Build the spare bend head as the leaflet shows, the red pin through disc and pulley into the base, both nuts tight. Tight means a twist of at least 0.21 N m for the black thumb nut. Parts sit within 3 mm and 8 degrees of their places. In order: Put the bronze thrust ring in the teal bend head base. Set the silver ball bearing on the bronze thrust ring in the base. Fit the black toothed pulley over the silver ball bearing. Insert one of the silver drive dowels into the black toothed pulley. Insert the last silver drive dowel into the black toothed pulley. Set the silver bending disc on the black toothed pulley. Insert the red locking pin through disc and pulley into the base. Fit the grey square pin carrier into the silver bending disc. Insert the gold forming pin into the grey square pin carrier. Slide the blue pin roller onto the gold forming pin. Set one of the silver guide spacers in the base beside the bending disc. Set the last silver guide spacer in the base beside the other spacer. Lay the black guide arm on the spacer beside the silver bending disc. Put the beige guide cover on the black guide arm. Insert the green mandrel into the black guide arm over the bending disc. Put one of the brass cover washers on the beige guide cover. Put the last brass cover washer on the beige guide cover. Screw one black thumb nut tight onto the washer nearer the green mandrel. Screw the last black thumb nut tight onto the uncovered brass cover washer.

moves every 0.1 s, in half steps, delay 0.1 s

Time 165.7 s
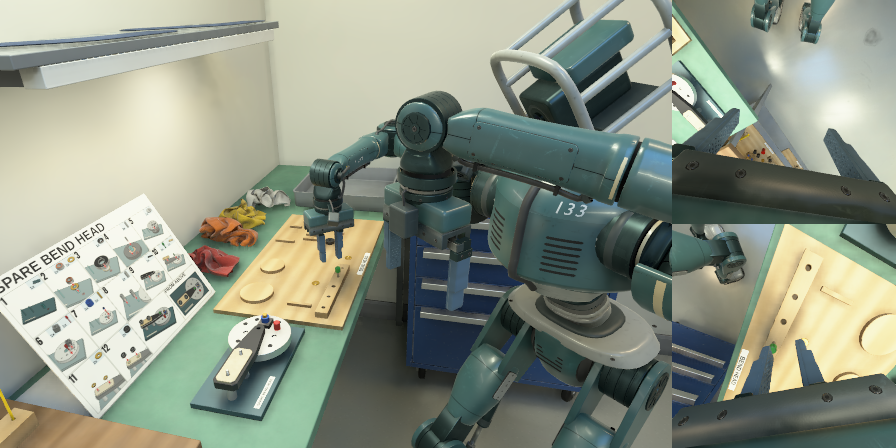C526 R491644497500600500407500463030e538586555 L522589376501600500551499414110e583545335

R508532514
hold
R500502500
hold
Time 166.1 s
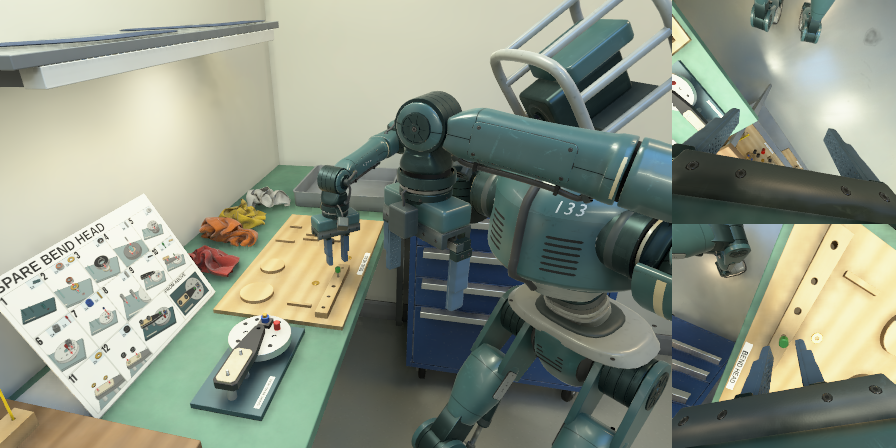C526 R494649501500600500408500460030e543585557 L522589376501600500551499414110e583545335

hold
R500514500
R501528499
R501534499
R501530499
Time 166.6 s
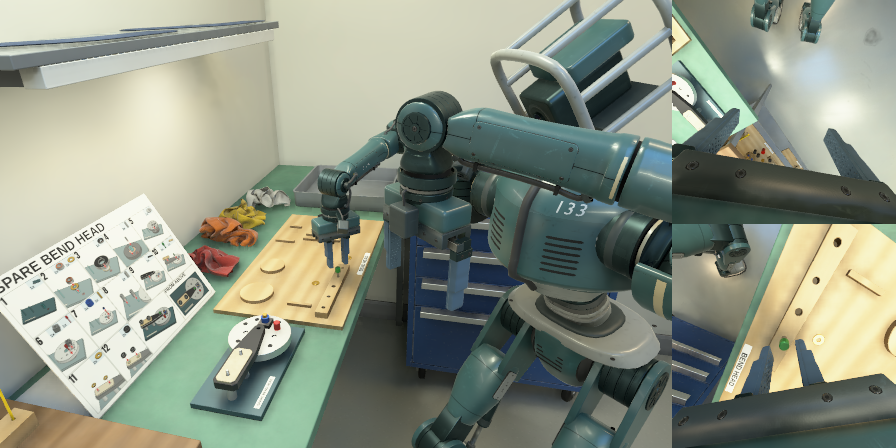C526 R494652501500600500408500460030e543585557 L522589376501600500551499414110e583545335

R500518500
hold
hold
R500500500500500500470
hold
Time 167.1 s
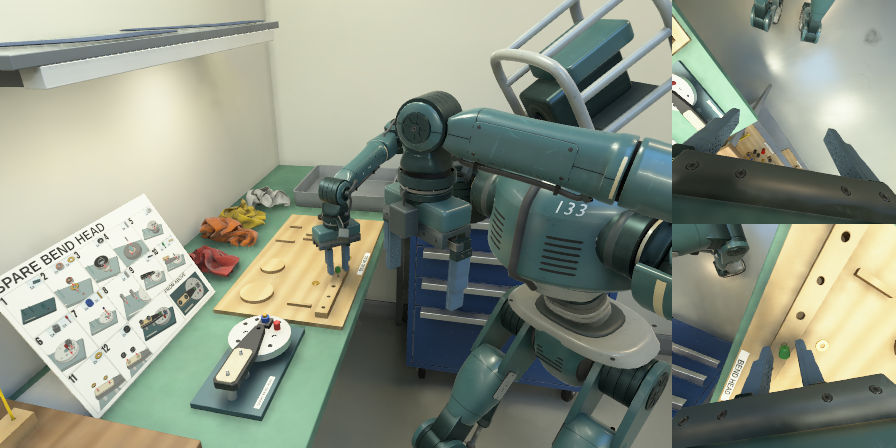C526 R494656501500600500408500460030e542585556 L522589376501600500551499414110e583545335

hold
hold
hold
hold
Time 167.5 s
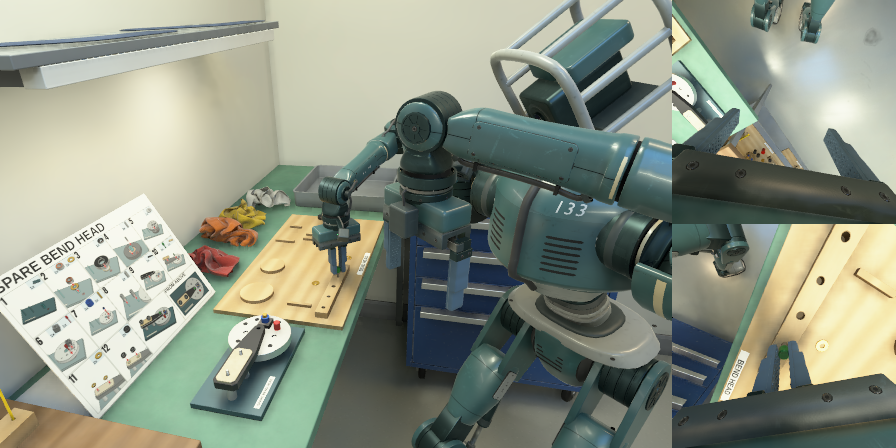C526 R494656501500600500408500460013e542585556 L522589376501600500551499414110e583545335

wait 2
R500468500
R496436496
R484420477500498500500
R469426455
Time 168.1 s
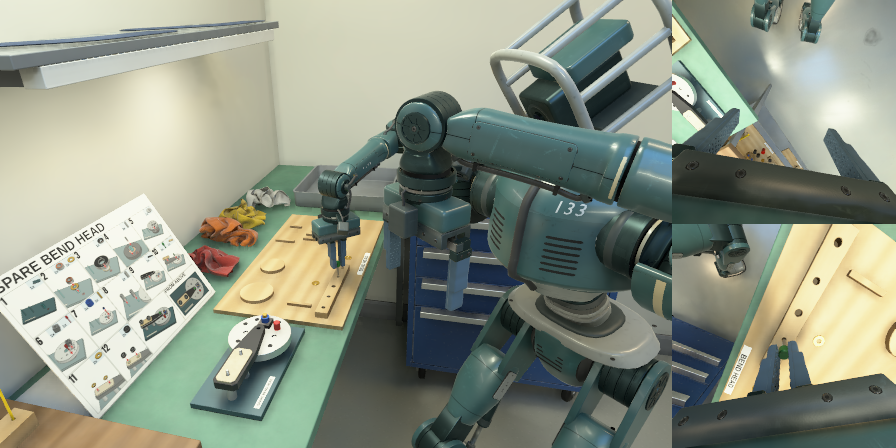C526 R493650501500600500408500460013e543585557 L522589376501600500551499414110e583545335

R452448432500496500500
R441472418
R437484411500496500500
R439486409
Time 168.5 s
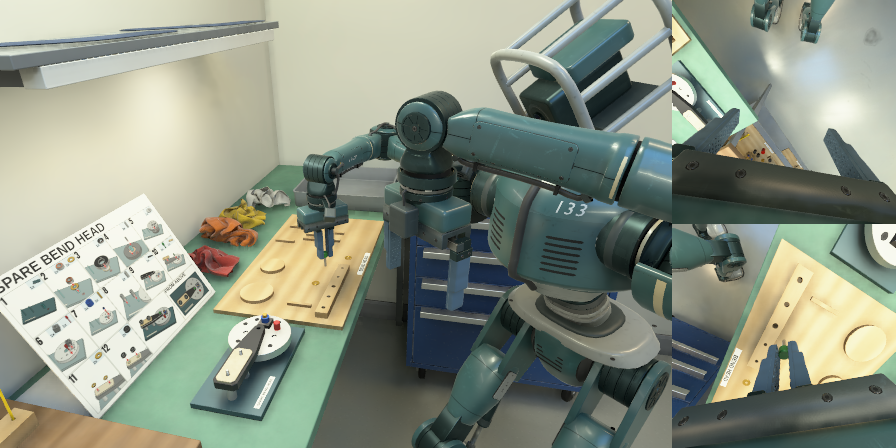C526 R484638488500600500409500458013e527589550 L522589376501600500551499414110e583545335

R439484409500496500500
R439484409500496503500
R437484411500496503500e427504417
R437486411499496501500
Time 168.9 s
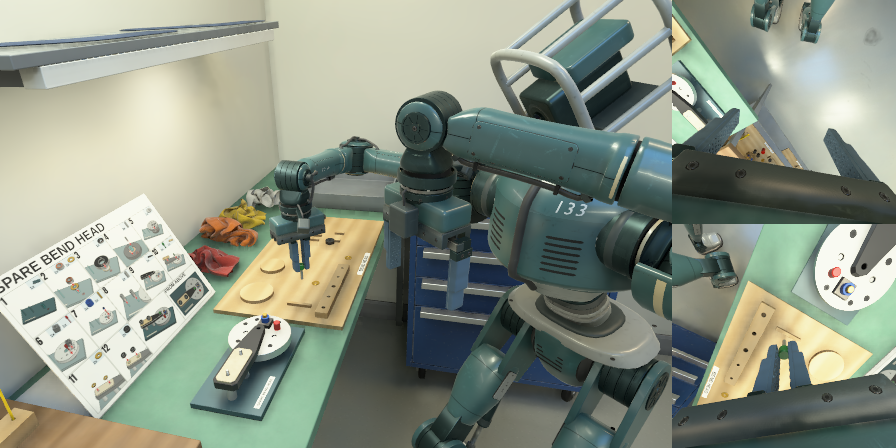C526 R471635470501600500410501456013e507593534 L522589376501600499551499414110e583545335

R437484411
R440488411499496501500
R444502418
R451520431500496503500
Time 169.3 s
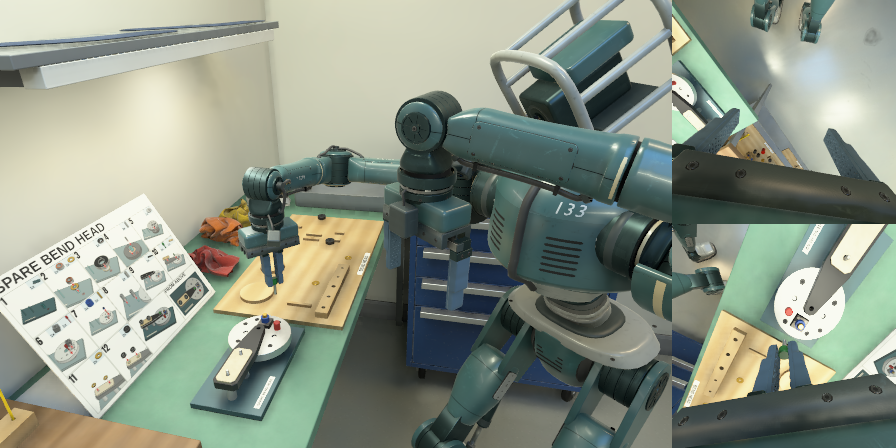C526 R459632451501600500412501453013e494593515 L522589376501600500551499414110e583546335

R469540455
R484552480
R494538497
R499516501
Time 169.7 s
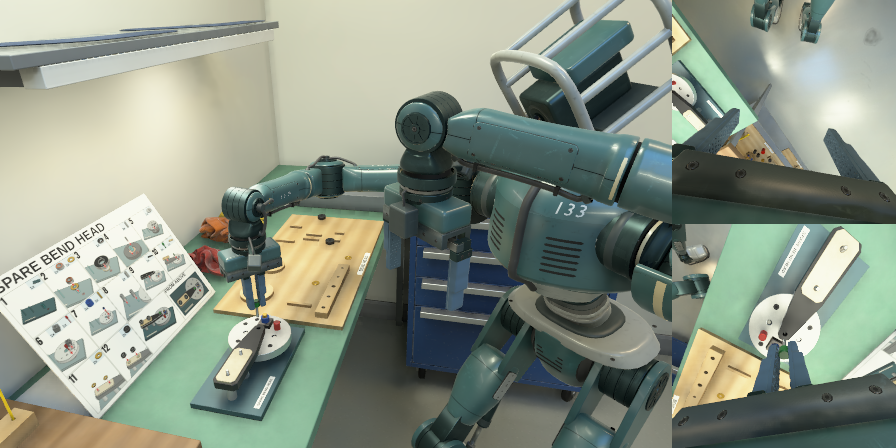C526 R451639441500600500412500452013e490595504 L522589376501600500551499414110e583546335

hold
hold
hold
R500502500
R501506499
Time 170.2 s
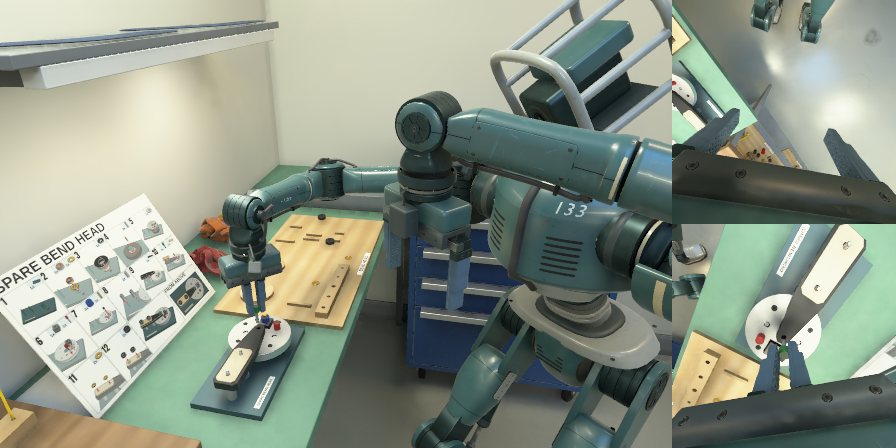C526 R451641441500600500412499452013e491596504 L522589376501600500551499414110e583546335

R501510499
R501512499
R500512500
R500510500
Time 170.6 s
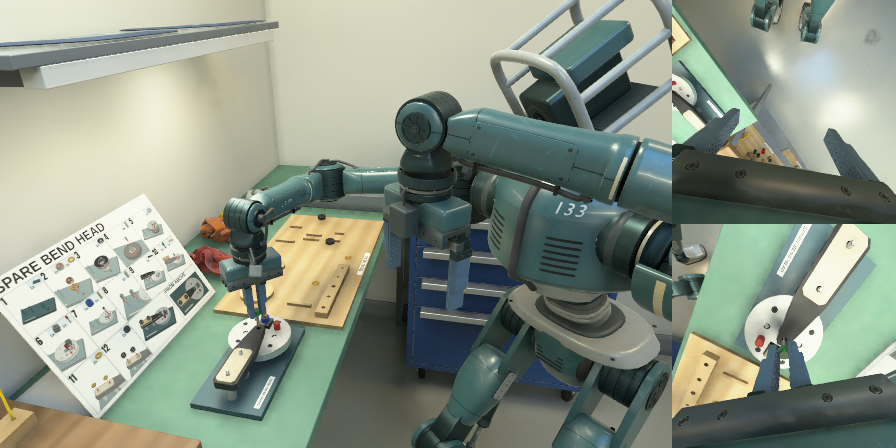C526 R451643441500600500412500452013e491597504 L522589376501600500551499414110e583546335

R500508500
R500508500
R500508500
R500506500
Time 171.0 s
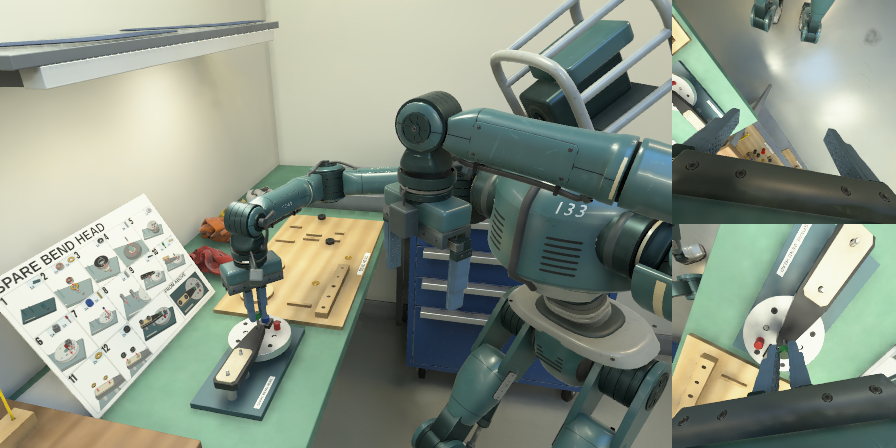C526 R451645441500600500412500452013e491597504 L522589376501600500551499414110e583546335

R500508500
R500510500
R500514500
R500514500
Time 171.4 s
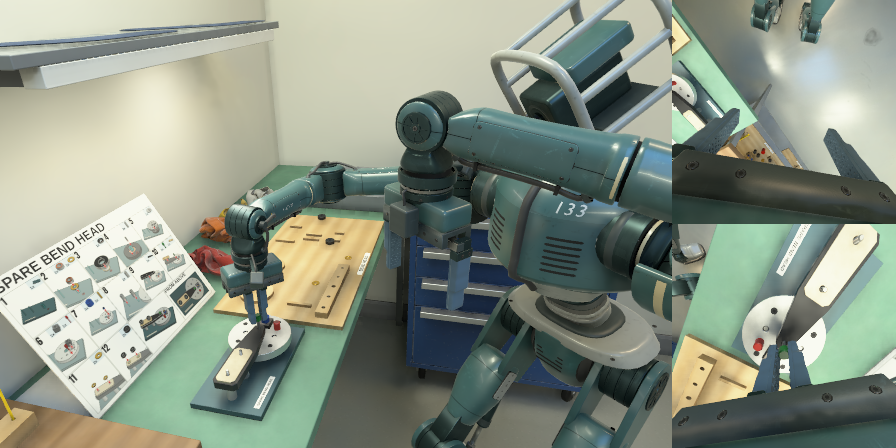C526 R451647441500600500412500452013e491598504 L522589376501600500551499414110e583546335

R500510500
R500506500
R500506500
R500506500
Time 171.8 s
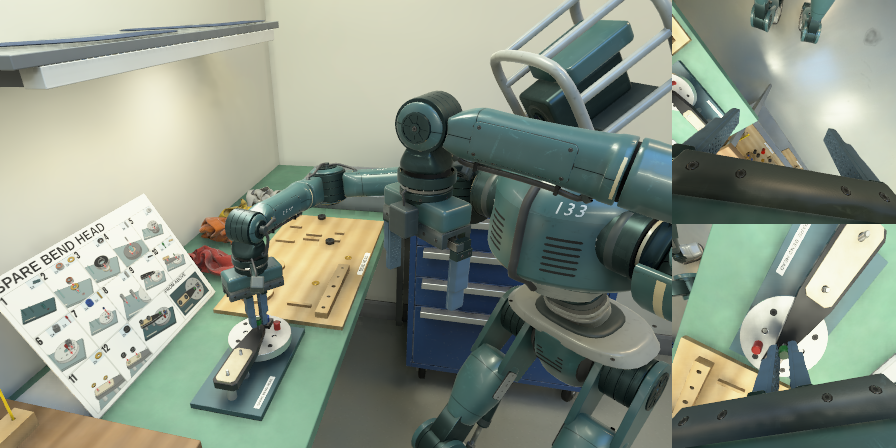C526 R451649441500600500412499452013e491599504 L522589376501600500551499414110e583546335

R500508500
R500510500
R500512500
R500508500
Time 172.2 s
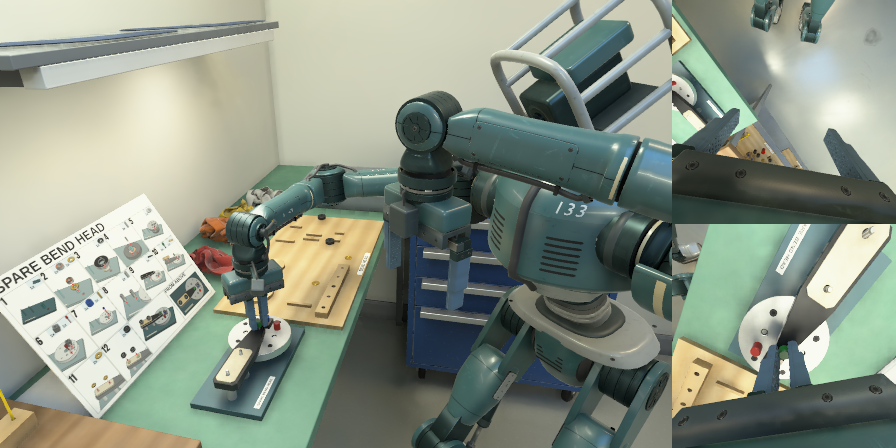C526 R451650441500600500412500452013e491599505 L522589376501600500551499414110e583546335

R500506500
hold
hold
hold
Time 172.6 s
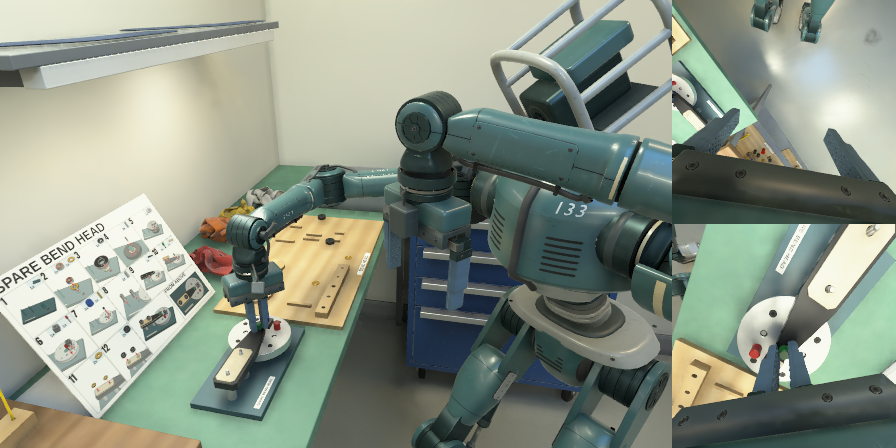C526 R451651441500600500412500452013e491600505 L522589376501600500551499414110e583546335

R500500500500500500510
hold
hold
hold
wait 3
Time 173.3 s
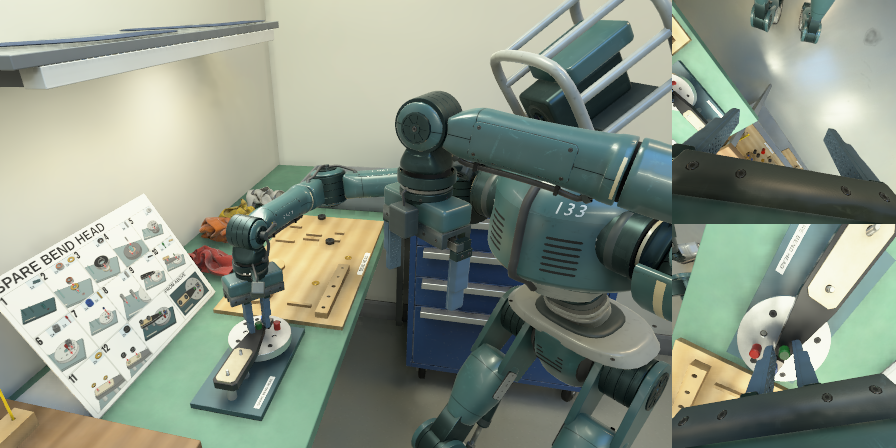C526 R451651441500600500412500452023e491600505 L522589376501600500551499414110e583546335

hold
R500468500
R503438506500500500514
R518428530500498500500
R532446560501494499500
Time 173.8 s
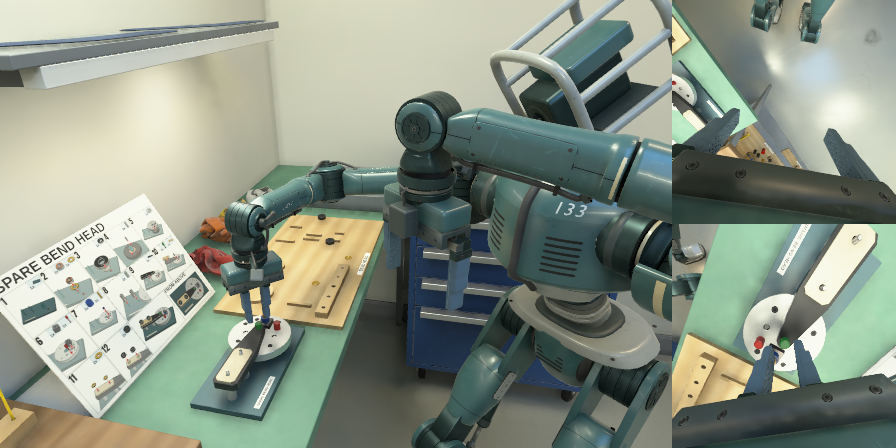C526 R452643442500600500412499452030e491598505 L522589376501600500551499414110e583546335

R543476583501490499500
R548504592500490500500
R552520596501490499500
R552522596501490499500
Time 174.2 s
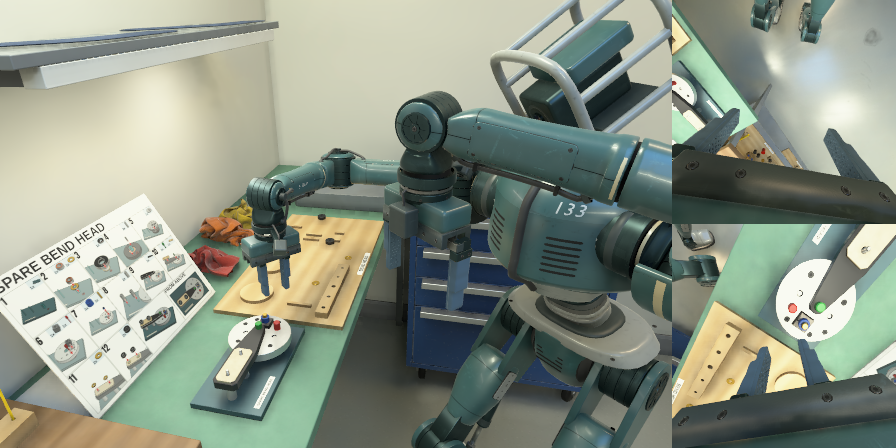C526 R461639459499600500416499446037e497595520 L522589376501600500551499414110e583546335

R552520596499488499500
R552520596499488499500
R552520596501490499500
R551520595501490499500
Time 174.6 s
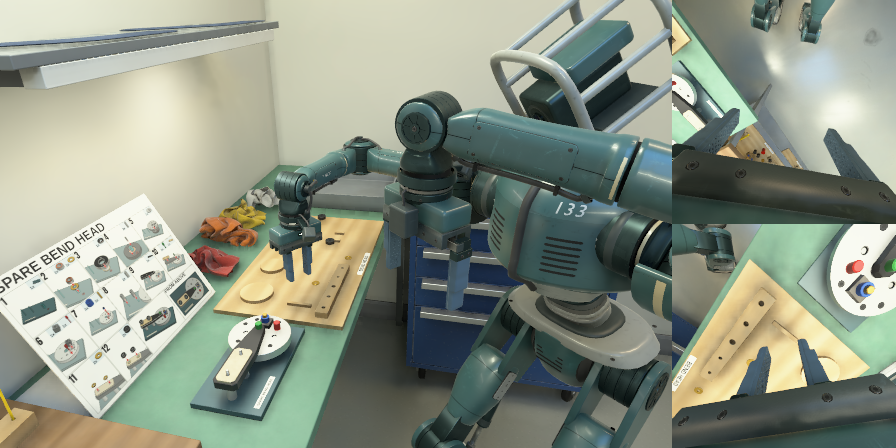C526 R472644479499600499420499440037e512593539 L522589376501600500551499414110e583546335

R552522596501490499500
R552522596500490500500
R552520596500490500500e602474547
R551520595500488500500
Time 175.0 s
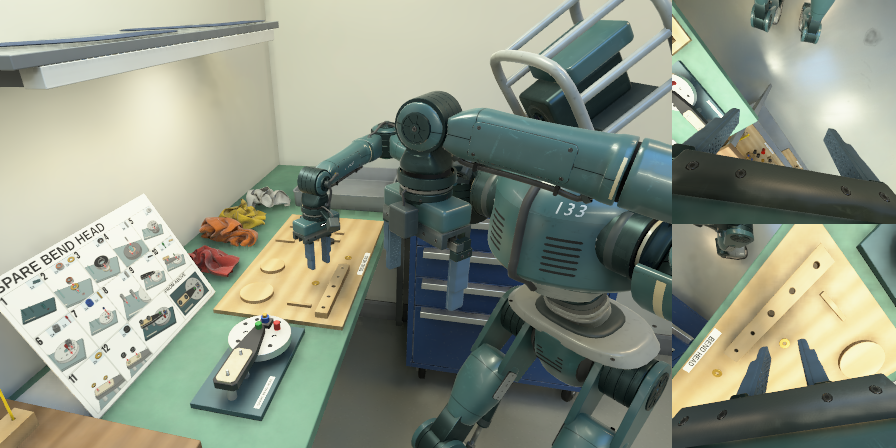C526 R483648499499600500425499434037e532587552 L522589376501600500551499414110e583546335

R550520593500488500500
R550520596501490499500
R550520596501490499500e593476511
R548522592501490499500e585484505
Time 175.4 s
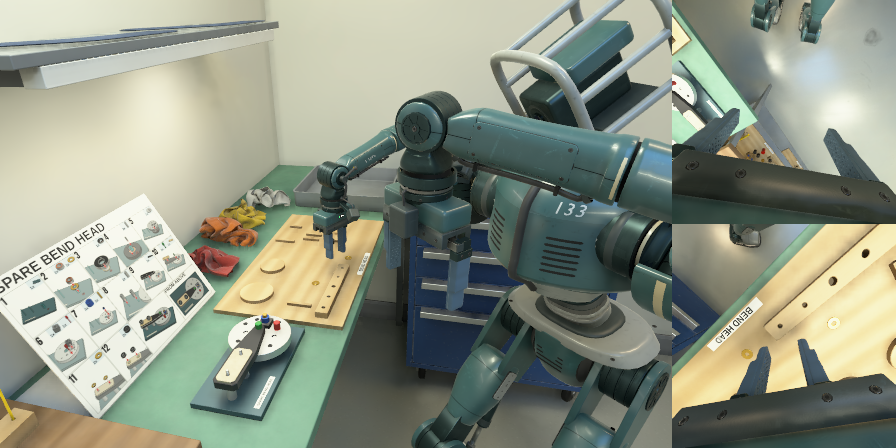C526 R494652518500600500430500428037e553581558 L522589376501600500551499414110e583546335

R536532570500492500500
R523538545
R511528520
R504512507
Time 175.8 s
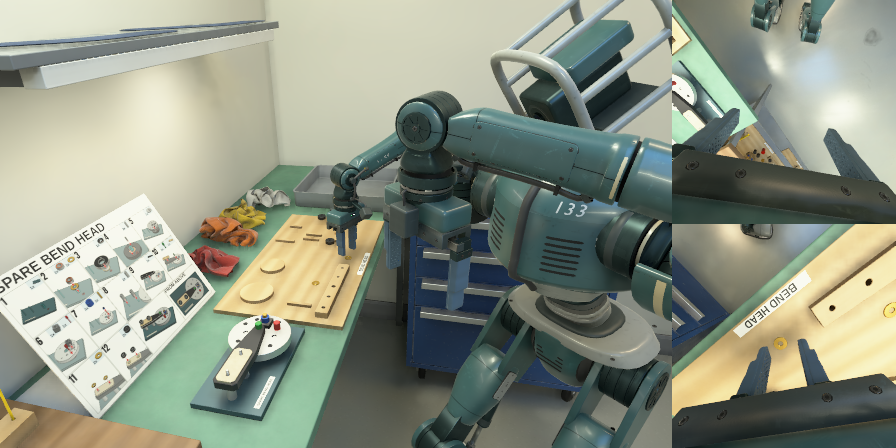C526 R502659531500600500434500425037e566579559 L522589376501600500551499414110e583546335

hold
R500500500
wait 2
R500502500
R500506500
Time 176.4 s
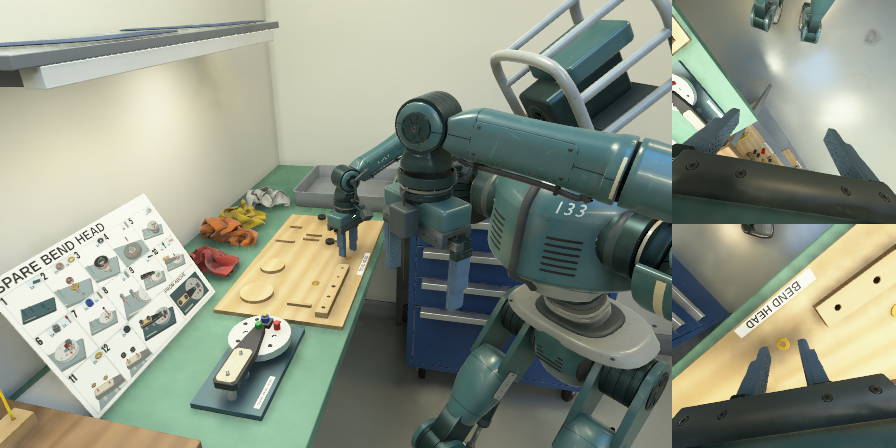C526 R502660532500600500434500425037e566578559 L522589376501600500551499414110e583546335

R500510500
R500512500
R501512501
R501512501
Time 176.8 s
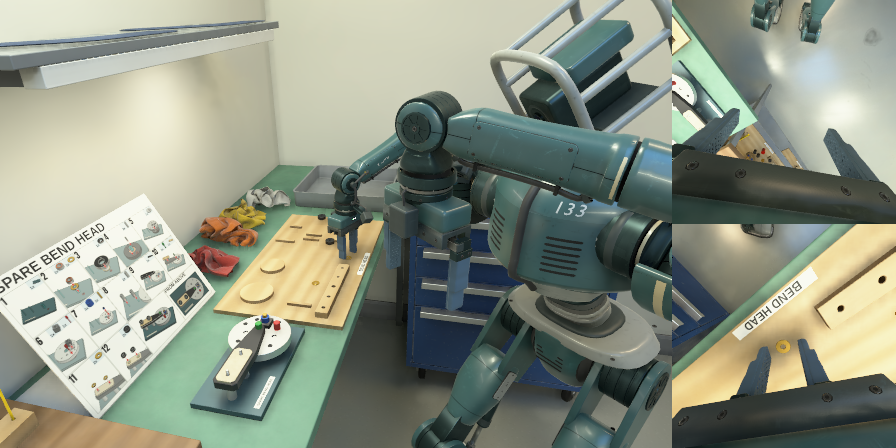C526 R502662532500600500434500425037e566579559 L522589376501600500551499414110e583546335

R500512500
R500510500
R500506500
R500504500
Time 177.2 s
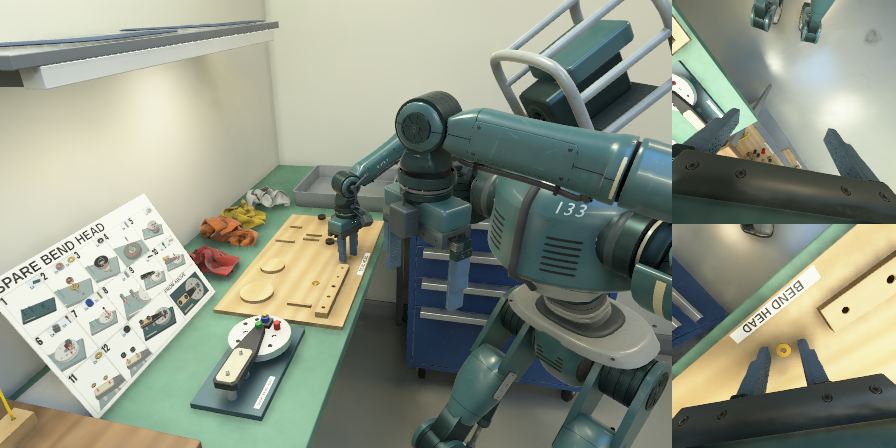C526 R502664532500600500434500425037e565579559 L522589376501600500551499414110e583546335

R500506500
R500500500
hold
hold
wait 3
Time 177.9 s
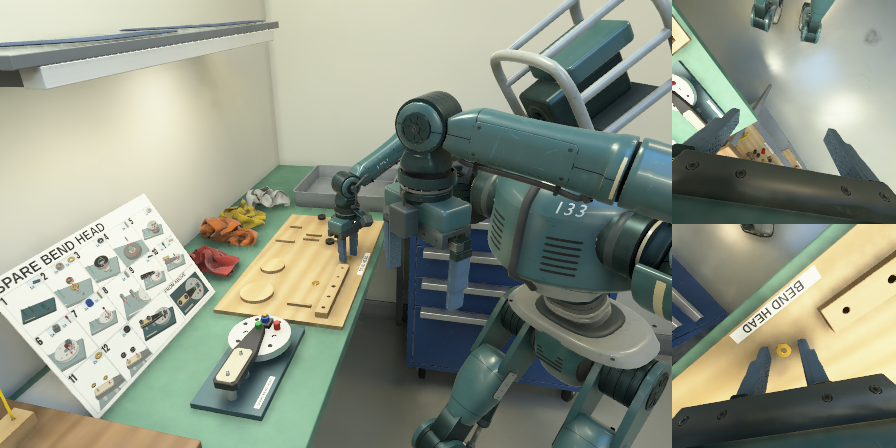C526 R502664532500600500434500425036e565579559 L522589376501600500551499414110e583546335

hold
R500502500501500499464
hold
hold
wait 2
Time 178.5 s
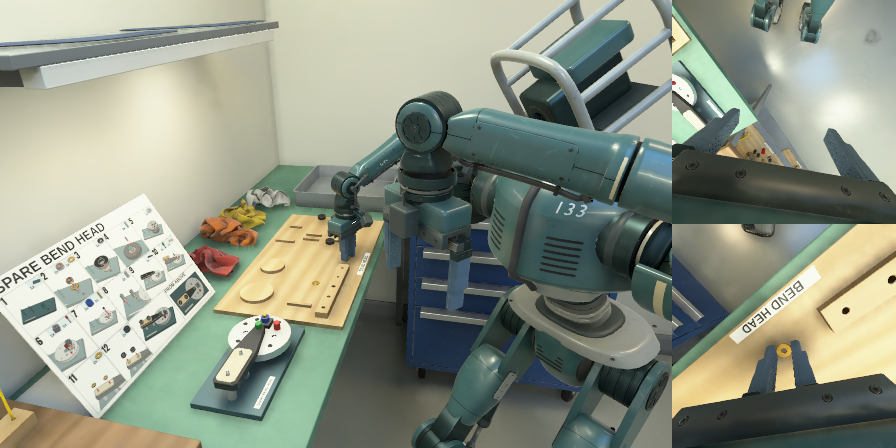C526 R502664532500600501434501425018e564579559 L522589376501600500551499414110e583546335

hold
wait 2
R496472490
R488446476
R473448445
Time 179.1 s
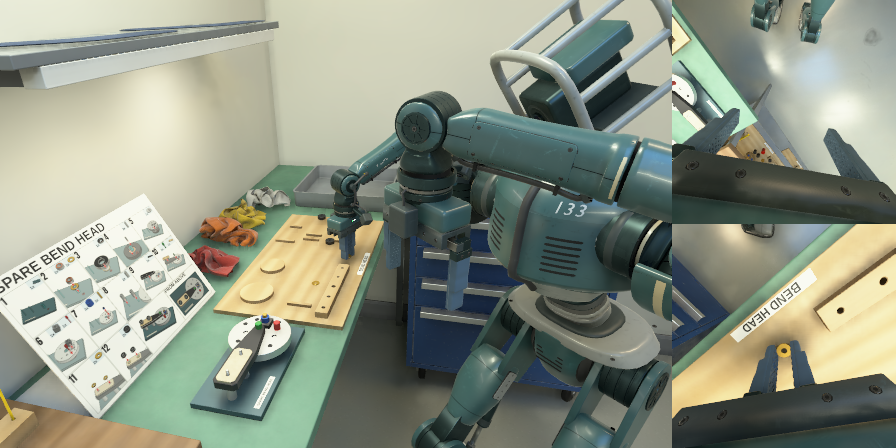C526 R501660531500600501434501425018e564578559 L522589376501600500551499414110e583546335

R460466417
R453480401
R452484400e401534486
R452486400e400538479
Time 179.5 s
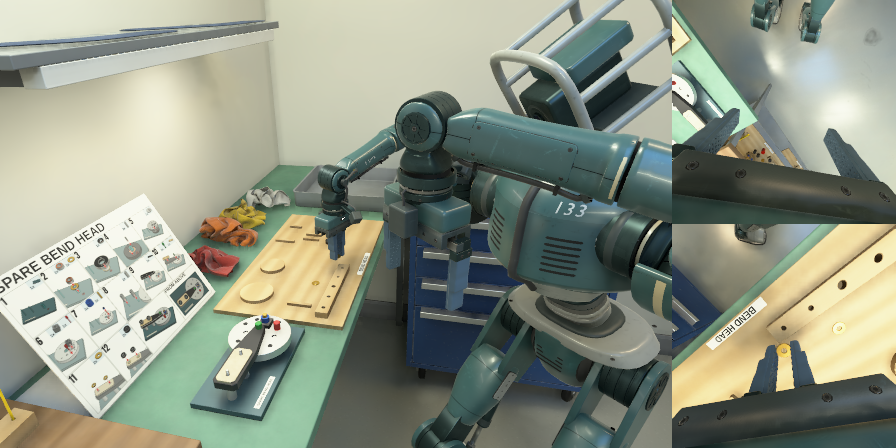C526 R493654514501600501434501425018e552580558 L522589376501600500551499414110e583546335

R451484398499498501500
R451486398
R451486398
R452486400
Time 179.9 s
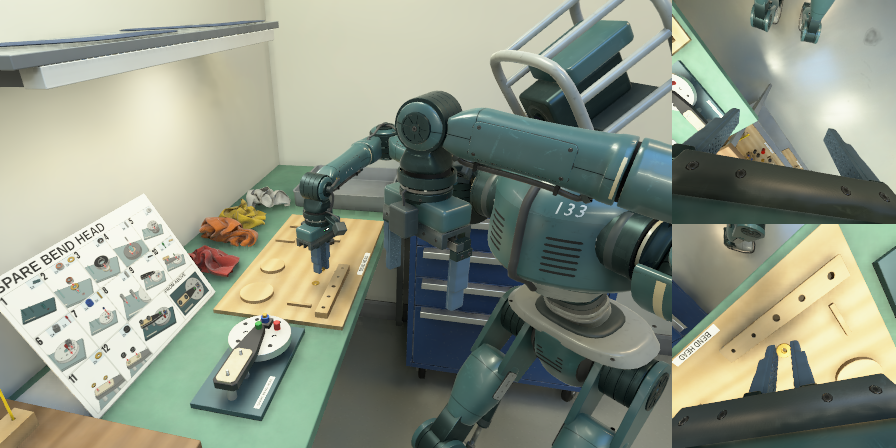C526 R482650493501600501434501425018e531588552 L522589376501600500551499414110e583546335

R452484400
R451484398
R452486400e420518419
R451486398499500501500e429512416
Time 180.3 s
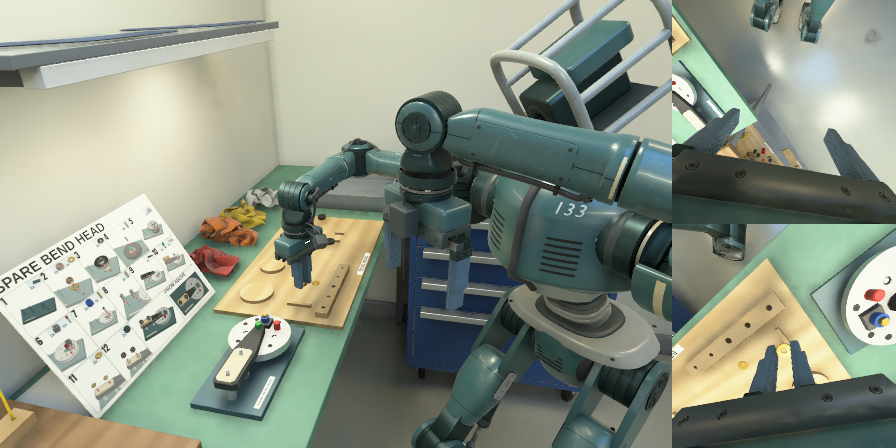C526 R472647471501600501434501425018e511594538 L522589376501600500551499414110e583546335

R449484400e435508408
R450486401e442510404
R452486400e449506400
R452486400e458498400
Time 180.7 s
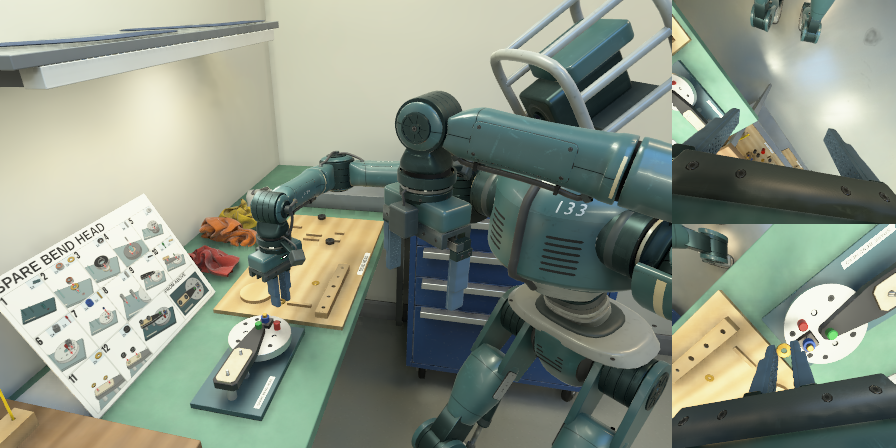C526 R461644451501600500434501425018e497597519 L522589376501600500551499414110e583545335

R451484398
R449484400
R452488402499500501500
R462506425
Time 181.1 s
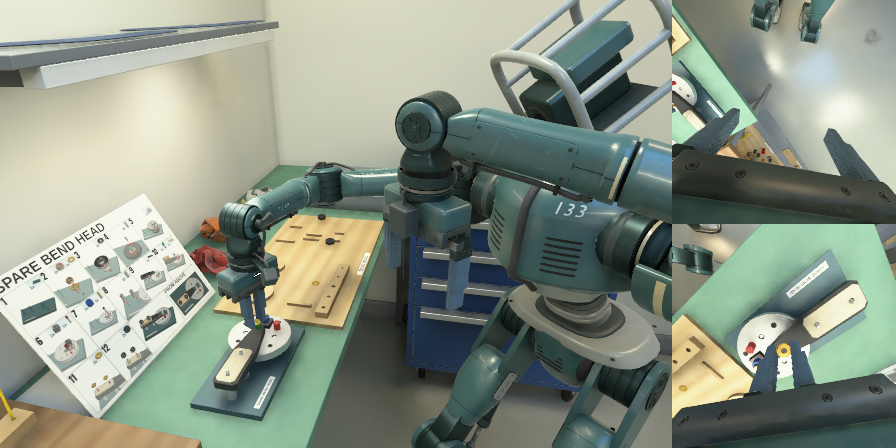C526 R451641430501600500434501425018e489596496 L522589376501600500551499414110e583546335

R475524450
R485524476
hold
hold
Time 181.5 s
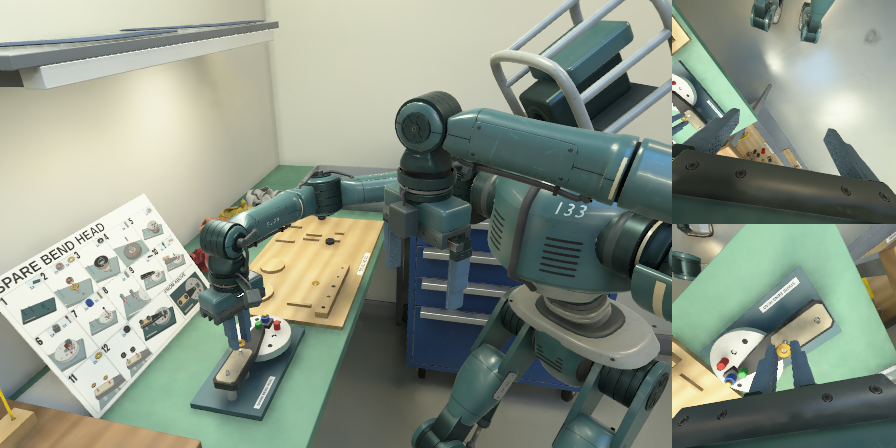C526 R446644420500600500434500425018e487596482 L522589376501600500551499414110e583546335

hold
hold
R500506500
R500510500
R499512501
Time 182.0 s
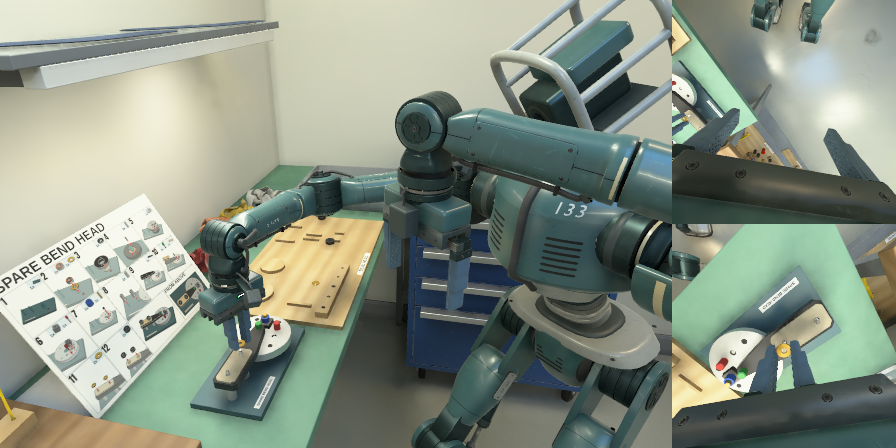C526 R446644420500600500434500425018e488596483 L522589376501600500551499414110e583546335

R499512501
hold
hold
hold
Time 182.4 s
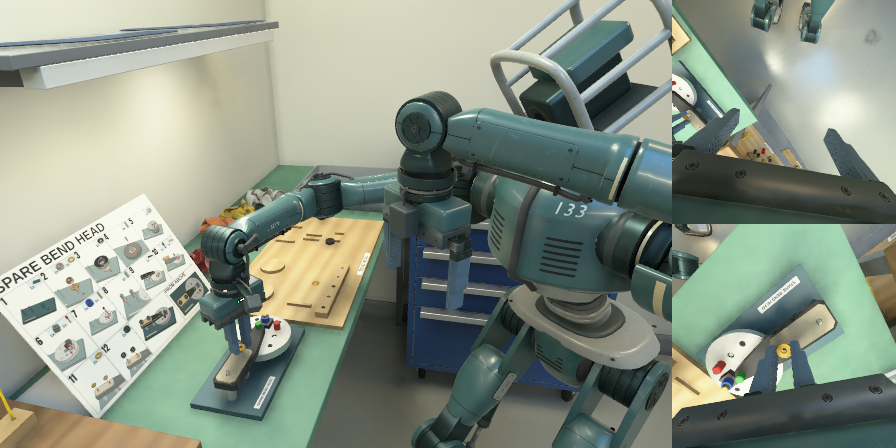C526 R446647421500600500434500425018e488597483 L522589376501600500551499414110e583546335

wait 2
R500502500
R499506499
R499508499
R500508500
R500508500
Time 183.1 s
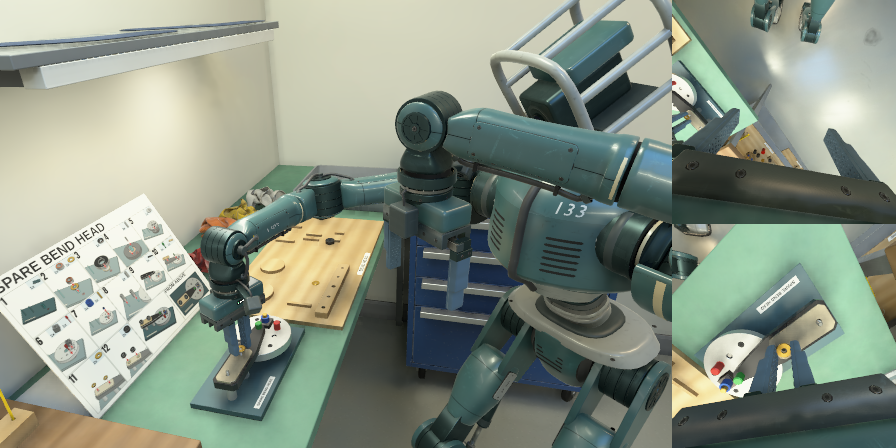C526 R446648420500600500434500425018e488598482 L522589376501600500551499414110e583546335

R500508500
R500510500
R500510500
R500508500
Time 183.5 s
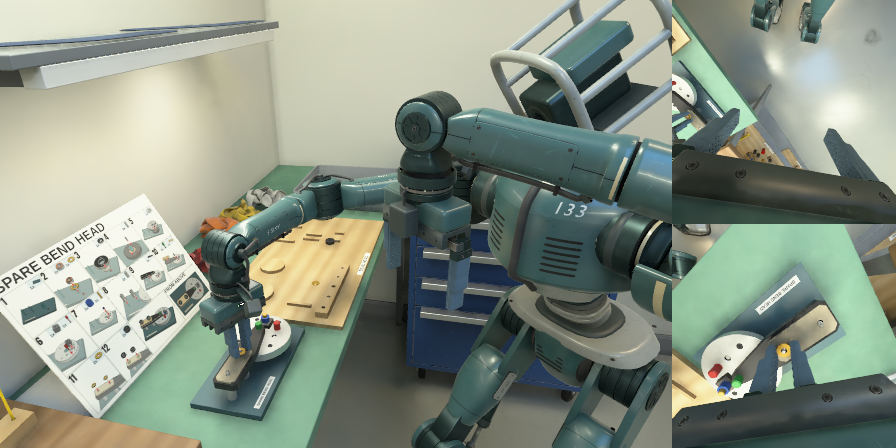C526 R446649420500600500434500425018e488598482 L522589376501600500551499414110e583546335

R500506500
R500506500
hold
hold
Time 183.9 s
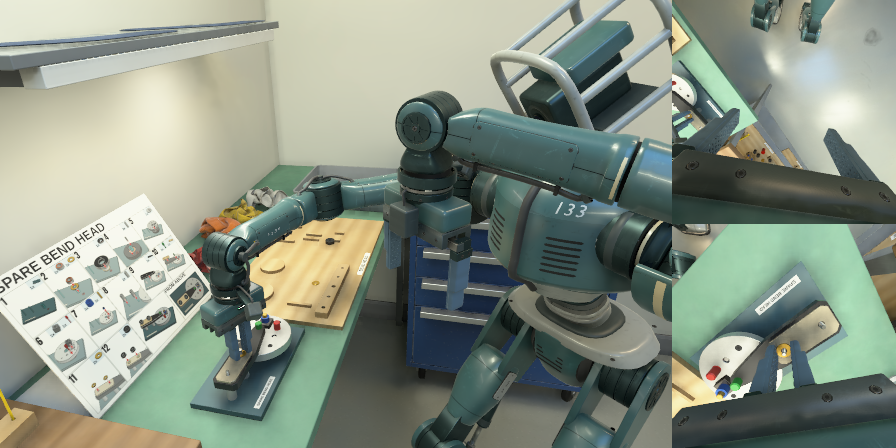C526 R446650421500600500434500425018e488599482 L522589376501600500551499414110e583546335

R500500500
hold
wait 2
R500500500500500500510
hold
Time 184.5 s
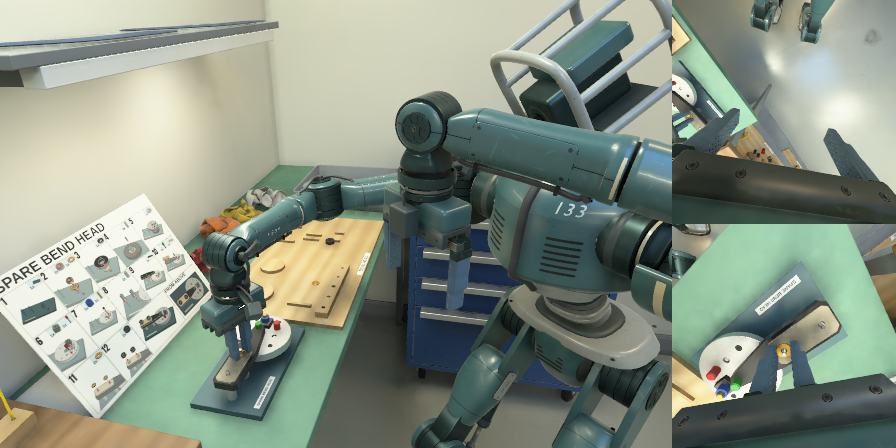C526 R446650421500600500434500425018e488599483 L522589376501600500551499414110e583546335

hold
hold
hold
hold
R500472500
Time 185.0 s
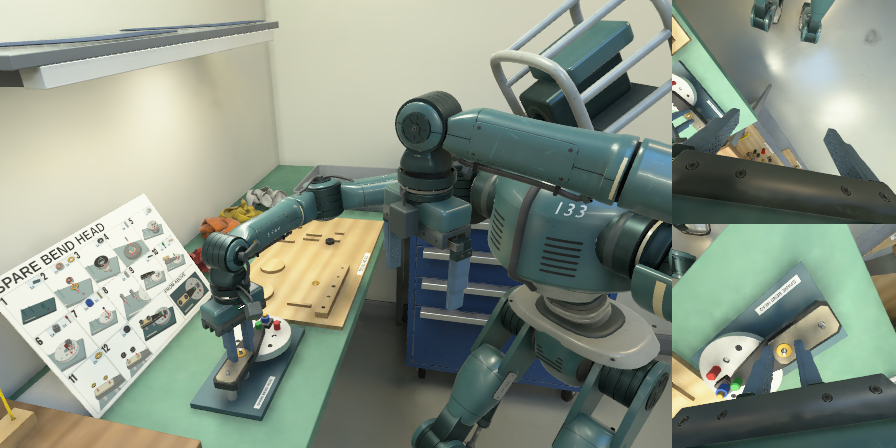C526 R446650421500600500434500425028e488599483 L522589376501600500551499414110e583546335

R503442506500502500508
R513430532
R525444562
R533476587
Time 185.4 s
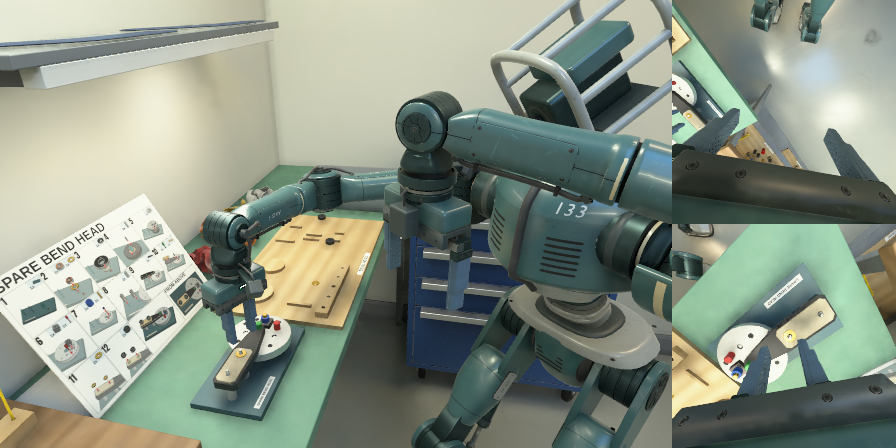C526 R448640424500600500434500425036e487595485 L522589376501600500551499414110e583546335

R537504597
R541520602501498499500
R541520602
R542520603
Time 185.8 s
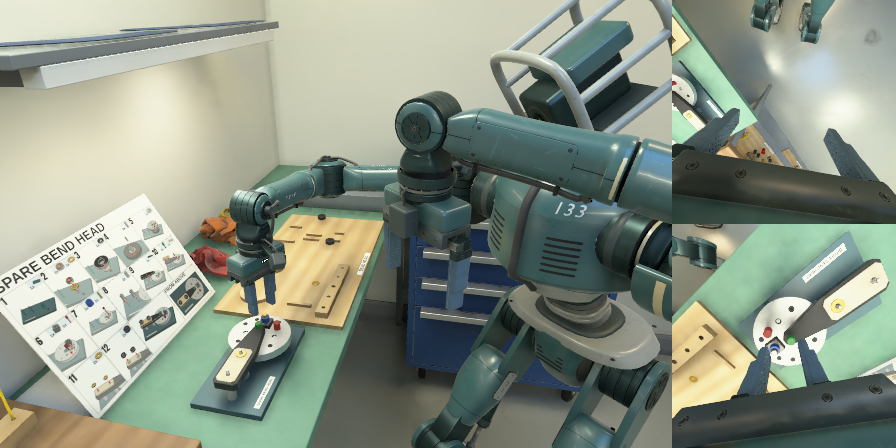C526 R456640444499600500434500425036e491595506 L522589376501600500551499414110e583546335

R542522603
R542522603
R541520602
R541520602
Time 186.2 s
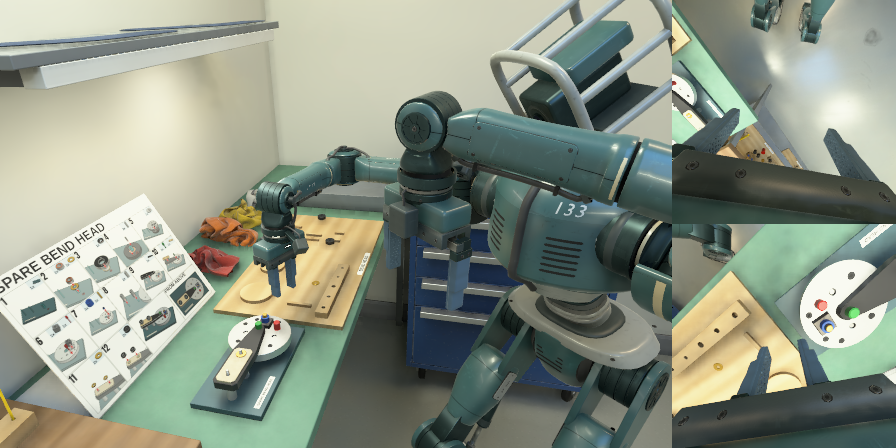C526 R464644465500600500434500425036e502596527 L522589376501600500551499414110e583546335

R540518600
R540520600
R538522599
R537528592
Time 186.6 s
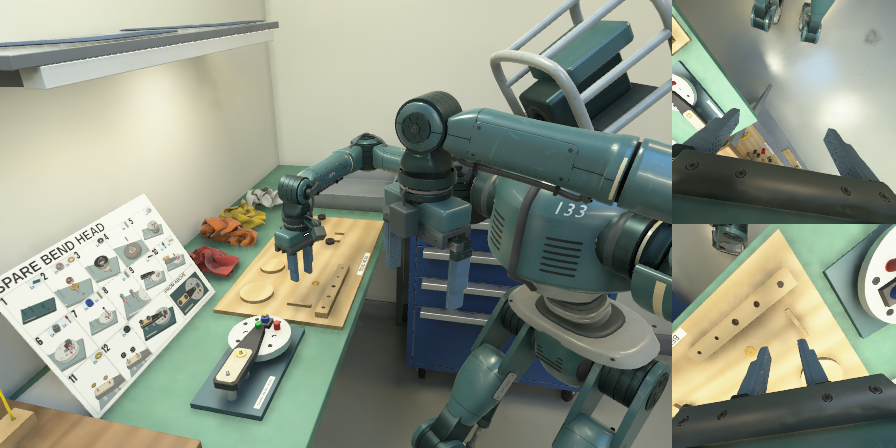C526 R473648486500600500434500425036e517592544 L522589376501600500551499414110e583546335

R533538579
R521550552
R511552526
R503534509
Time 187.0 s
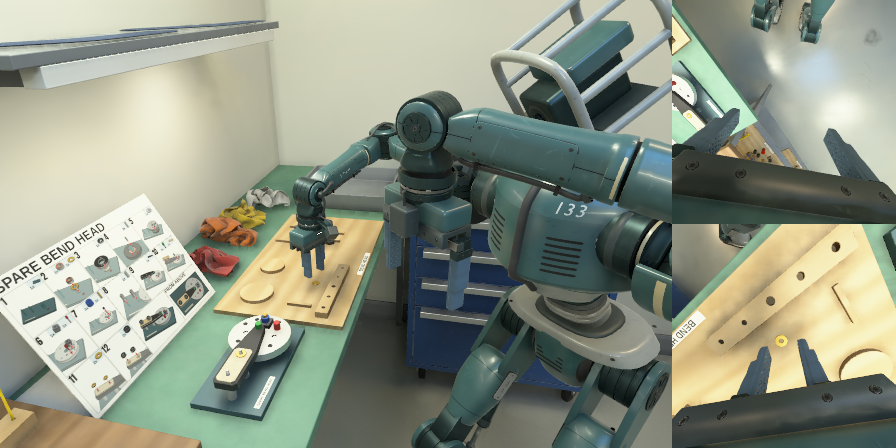C526 R479657500500600500434500425036e531587552 L522589376501600500551499414110e583546335

R501514501
hold
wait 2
R500502500
R500506500
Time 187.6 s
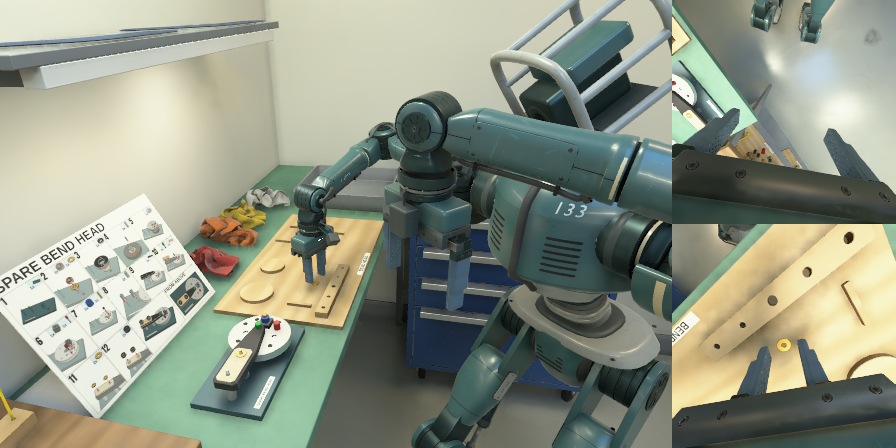C526 R479660501500600500434500425036e531587552 L522589376501600500551499414110e583546335

R500510500
R500512500
R500512500
R500512500
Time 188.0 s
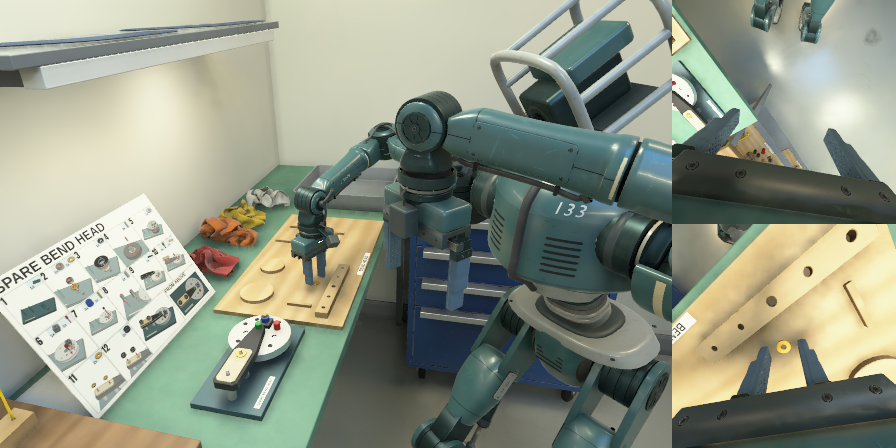C526 R479662501500600500434500425036e530588552 L522589376501600500551499414110e583546335

R500510500
R500508500
R499506501
R499506501
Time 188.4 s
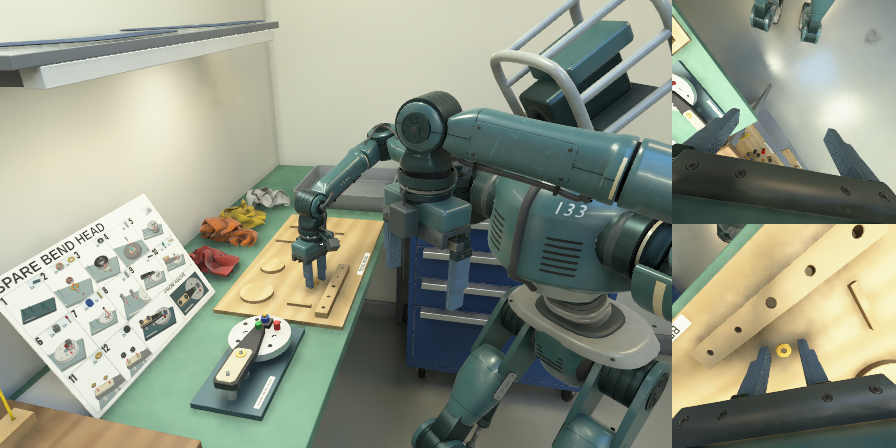C526 R479664501500600500434500425036e530588552 L522589376501600500551499414110e583546335

R500500500
hold
hold
hold
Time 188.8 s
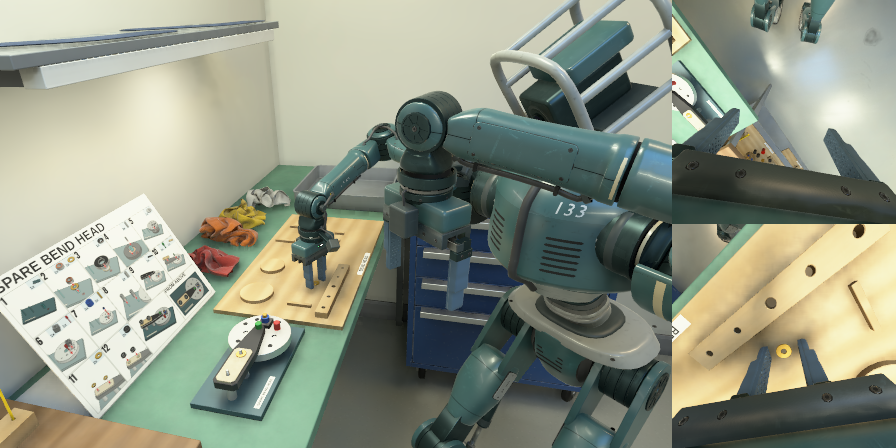C526 R479664501500600500434500425036e530588551 L522589376501600500551499414110e583546335

hold
hold
hold
R499502501500500500464
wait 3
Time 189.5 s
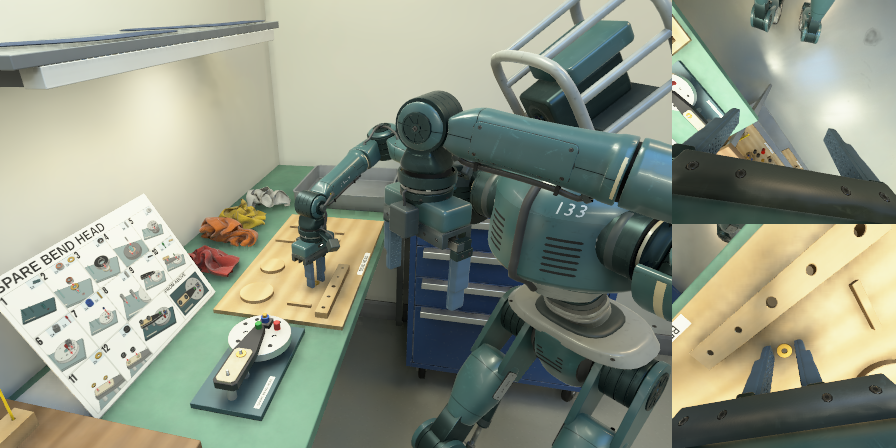C526 R479664501500600501434500425024e530588552 L522589376501600500551499414110e583546335

hold
hold
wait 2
R499472493
R493446481
